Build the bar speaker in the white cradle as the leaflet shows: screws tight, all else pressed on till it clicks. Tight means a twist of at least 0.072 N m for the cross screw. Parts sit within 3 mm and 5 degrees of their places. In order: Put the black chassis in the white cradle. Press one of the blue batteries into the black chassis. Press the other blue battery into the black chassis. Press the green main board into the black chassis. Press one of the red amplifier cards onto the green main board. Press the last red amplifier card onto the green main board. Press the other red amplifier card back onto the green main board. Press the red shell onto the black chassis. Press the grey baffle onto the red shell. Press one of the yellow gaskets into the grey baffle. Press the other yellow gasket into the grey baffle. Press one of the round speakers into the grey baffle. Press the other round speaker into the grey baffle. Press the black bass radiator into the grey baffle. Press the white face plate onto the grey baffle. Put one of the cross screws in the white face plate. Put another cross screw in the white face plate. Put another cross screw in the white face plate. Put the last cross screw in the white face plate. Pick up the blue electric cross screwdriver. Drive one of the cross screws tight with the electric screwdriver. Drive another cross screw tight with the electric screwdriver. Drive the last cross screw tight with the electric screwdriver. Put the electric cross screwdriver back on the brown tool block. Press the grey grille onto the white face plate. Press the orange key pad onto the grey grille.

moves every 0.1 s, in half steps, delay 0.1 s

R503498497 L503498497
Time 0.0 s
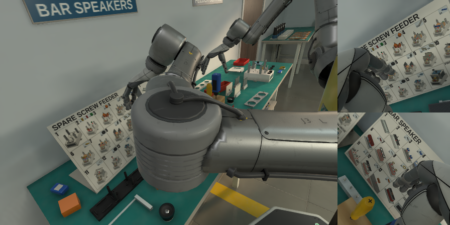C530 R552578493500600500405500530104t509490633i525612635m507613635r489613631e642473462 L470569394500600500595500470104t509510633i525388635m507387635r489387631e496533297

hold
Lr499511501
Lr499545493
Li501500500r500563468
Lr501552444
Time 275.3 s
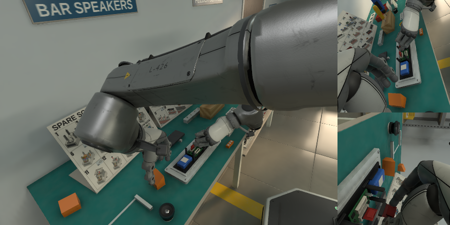C530 R515618399433553552438498422009t516533634i517569635m507547574r489544566e592563471 L481586336500600500470500405066t512490634i526408635m507408635r489456571e542504275

R504500498509500511500
R506498500506500511500
R504498501506500508500
R504500501506500505500
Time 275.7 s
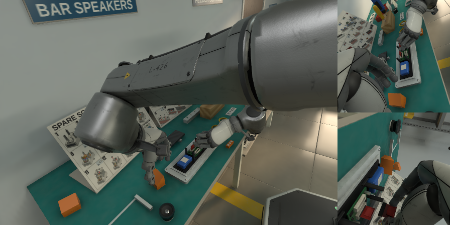C530 R515618399429545555438498421009t516533634i517569635m507547574r489544566e592565469 L481586336500600500470500405066t512490634i526408635m507408635r489456571e542504275

R503500500
hold
hold
R503502500499500502500
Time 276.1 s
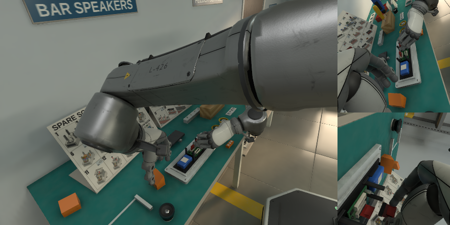C530 R515618399428542555438498421009t516533634i517569635m507547574r489544566e592565468 L481586336500600500470500405066t512490634i526408635m507408635r489456571e542504275

R504506498
R506508500
R506510500502498501500
R506514500
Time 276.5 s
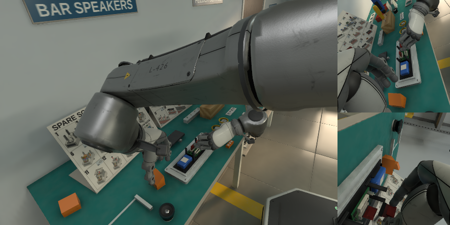C530 R515620398428542555439498421009t516533634i517569635m507547574r489544566e593567468 L481586336500600500470500405066t512490634i526408635m507408635r489456571e542504275

R506514500
R504514501
R502514501
R502514501e501504493
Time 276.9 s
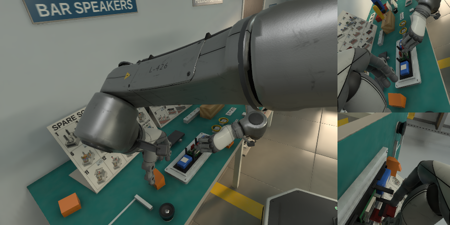C530 R516624398427541555439498421009t516533634i517569635m507547574r489544566e594569467 L481586336500600500470500405066t512490634i526408635m507408635r489456571e542504275

R502512501e500502494
R500508503e501502496
R497504503e500502497
R497500503
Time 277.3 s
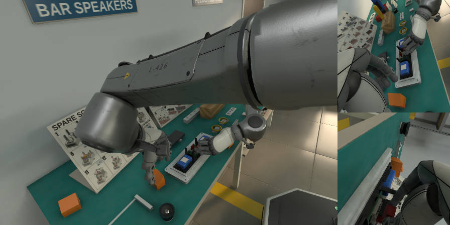C530 R515626399427541555439498421009t516533634i517569635m507547574r489544566e594569466 L481586336500600500470500405066t512490634i526408635m507408635r489456571e541504275

hold
hold
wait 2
R501498498499502502500
hold
